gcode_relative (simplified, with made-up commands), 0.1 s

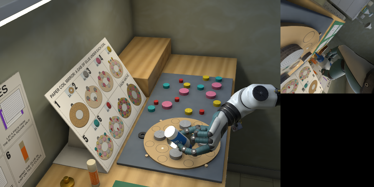R 435 -192 93, 99 -1 -15, -3 96 -27, 29, tips 15 23 124, 24 68 125, 6 68 126, -10 43 56, -22 42 51. Base. Camera 465 486 684, 10 -84 -53, -99 -8 -7

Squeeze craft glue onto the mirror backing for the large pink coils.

G91 G1 X2.1 Y0.8 Z3.2 A2.9 B2.3 C-1.6 S14.8
